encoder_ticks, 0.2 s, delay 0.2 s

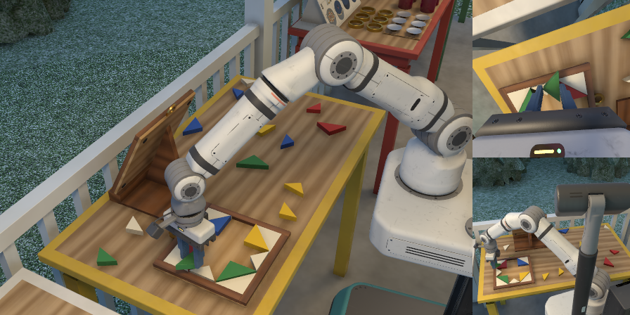R joints -42 48 83 0 49 -29, 528 417 75, 0 0 -100, 94 -34 0, 33. Torso joints 505. Base. Camera 142 1140 960, 29 -75 -60, -94 -35 -1
1573,2596,2992,2047,2604,1722,33,505,0,0,2048

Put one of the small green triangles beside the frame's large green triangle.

1571,2568,3051,2048,2572,1536,29,505,0,0,2048
